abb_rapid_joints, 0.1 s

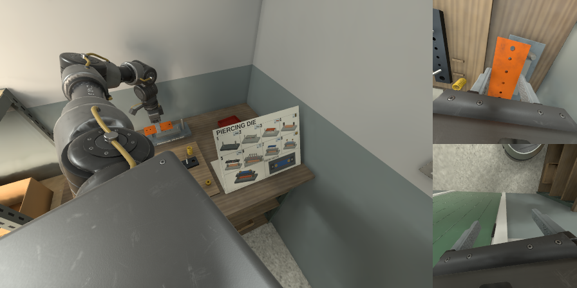R joints 120 43 -113 103 -84 21 147, 512 -341 358, 0 0 -100, 0 100 0, 110. L joints 71 90 -97 67 -67 10 55, 272 767 127, -1 -1 -100, 25 97 -1, 56. Torso joints 859. Base. Head 52 48. Camera 99 63 723, 42 53 -74, 78 -62 0
T_ROB_R: MoveAbsJ [120.1,43.4,-112.8,103.4,-83.8,20.5,146.8], vmax, fine, tool0;
T_ROB_R: g_MoveTo 110.0;
T_ROB_L: MoveAbsJ [71.0,90.0,-96.9,67.5,-66.8,9.6,55.2], vmax, fine, tool0;
T_ROB_L: g_MoveTo 55.8;
Set_torso [858.8];
Set_base [0.0,0.0,0.0];
Set_head [51.6,47.8];

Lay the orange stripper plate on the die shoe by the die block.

T_ROB_R: MoveAbsJ [120.0,43.5,-112.8,103.3,-83.8,20.5,146.6], vmax, fine, tool0;
T_ROB_L: MoveAbsJ [72.9,80.2,-95.4,47.7,-71.7,12.3,44.8], vmax, fine, tool0;
T_ROB_L: g_MoveTo 43.9;
Set_base [0.2,0.0,0.0];
